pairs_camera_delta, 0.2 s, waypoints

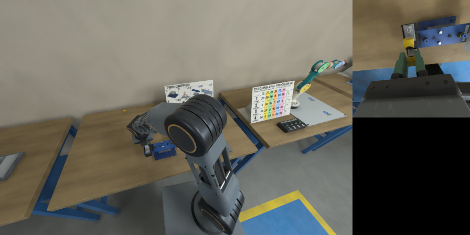R -177 135 668, -7 53 85, 96 -21 21, 19. Base. Head -10 46. Camera 763, 0 -69 -72

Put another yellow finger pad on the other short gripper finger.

position x=+0 y=+6 z=+6 rotation rx=-0.5 ry=+0.1 rz=-0.1 grip=-19 | base forward=+0 left=+0 turn_left=+0.0 | head pan=+0.1 tilt=+0.0
